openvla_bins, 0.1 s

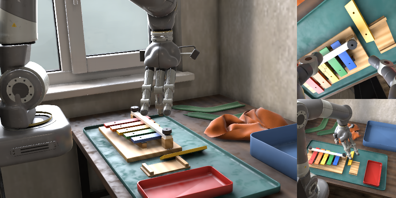R 46 9 1084, 5 97 26, -23 26 -94, 89, tips 0 -58 176, 30 124 157, 0 54 178, -30 122 159. Camera 1197, -5 -97 -25

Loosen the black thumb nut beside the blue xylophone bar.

128 130 128 128 141 132 140 128 128 128 128 128 128 128 125 128 128 127 129
